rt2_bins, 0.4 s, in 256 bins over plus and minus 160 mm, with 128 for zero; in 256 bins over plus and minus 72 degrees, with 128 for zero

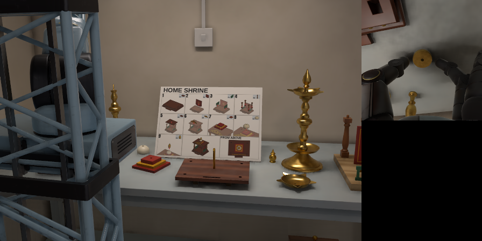R 670 411 30, 0 0 -100, 15 99 0, 55, tips 0 -39 176, 30 115 166, 0 40 178, -30 110 168. Camera -702 -481 521, 93 26 -25, 26 -96 -2

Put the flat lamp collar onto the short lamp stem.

0 127 129 128 128 128 128 163 128 132 127 128 132 124 128 123 128 128 135 123
